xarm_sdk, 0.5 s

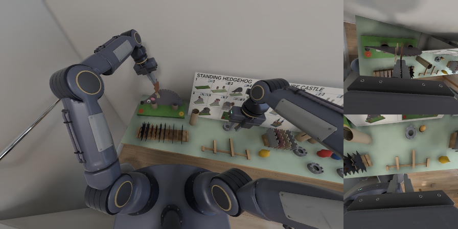R 293 -283 226, 0 0 -100, -19 -98 0, 16. L 587 102 253, -2 -33 -94, -8 -94 33, 2. Base. Head 0 54. Camera 45 -1 682, 58 0 -82, 0 -100 0
right.set_servo_cartesian([293.4, -283.3, 225.7, -179.8, 0.2, -11.0])
right.set_gripper_position(126)
left.set_servo_cartesian([586.7, 101.8, 253.5, 160.9, -0.4, -4.7])
left.set_gripper_position(15)
base.move(0.0, 0.0, 0.0)
head.move(-0.1, 54.5)

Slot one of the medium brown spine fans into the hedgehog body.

right.set_servo_cartesian([293.4, -283.4, 225.6, -179.7, 0.2, -11.0])
left.set_servo_cartesian([586.2, 95.9, 233.5, 160.9, -0.4, -4.7])
left.set_gripper_position(1)
base.move(0.0, 0.1, 0.0)
head.move(-0.2, 54.4)
